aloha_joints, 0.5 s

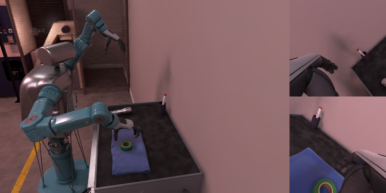R joints -21 90 47 86 107 -68 -9, 485 -522 81, 2 21 -98, 99 13 5, 82, tips 15 -2 125, 21 96 125, 4 95 125. L joints 151 -16 -75 34 -92 107 -129, 467 -76 385, 0 0 -100, -100 0 0, 96, tips 15 12 123, 21 -106 124, 4 -106 125. Torso joints 243. Camera 434 -1268 662, 17 88 -44, 98 -18 1
[2.631, -0.282, -1.301, 0.593, -1.614, 1.868, -2.243, 1.00, 0.015, 0.012, 0.123, 0.021, -0.106, 0.124, 0.004, -0.106, 0.125, -0.364, 1.576, 0.818, 1.495, 1.872, -1.191, -0.162, 0.85, 0.015, -0.002, 0.125, 0.021, 0.096, 0.125, 0.004, 0.095, 0.125, 0.243]

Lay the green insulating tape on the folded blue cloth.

[2.634, -0.286, -1.301, 0.584, -1.614, 1.868, -2.248, 1.00, 0.015, 0.012, 0.123, 0.021, -0.106, 0.124, 0.004, -0.106, 0.125, -0.380, 1.678, 0.972, 1.392, 1.910, -1.337, -0.135, 0.89, 0.015, -0.004, 0.124, 0.021, 0.097, 0.125, 0.004, 0.097, 0.125, 0.242]
